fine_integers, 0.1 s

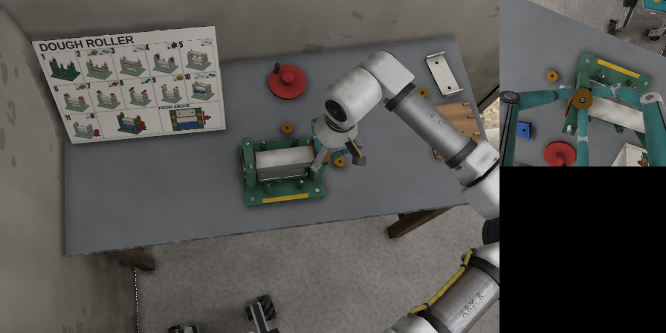R 473 -379 177, 0 0 -100, 34 94 0, 28, tips 0 -20 198, 18 11 199, -17 10 199. Base. Camera 182 -110 1179, 30 -9 -95, -30 -95 0
47274,-37881,17653,-5338,-30937,-55,2781,0,-1982,19816,1808,1064,19932,-1737,1015,19918,0,0,0

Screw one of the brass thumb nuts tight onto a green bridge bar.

47325,-37884,17613,4973,-31068,-40,3234,0,-2194,19812,1991,1119,19928,-1853,1187,19922,10,-2,0
